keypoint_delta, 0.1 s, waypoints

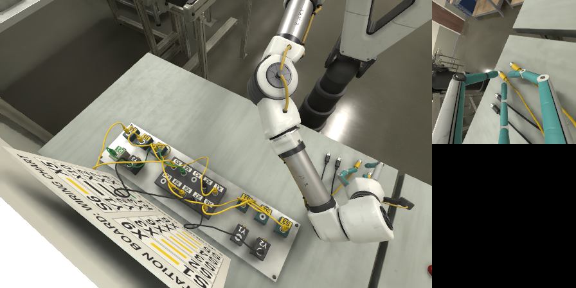R 456 648 229, 52 62 59, -40 79 -46, 26, tips 0 -22 199, 16 8 199, -15 9 200. Base. Camera 688, -2 89 46, 100 2 0

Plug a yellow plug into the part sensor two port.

R500500501499506496502498500t500501500i500500500m500500500 B500500500
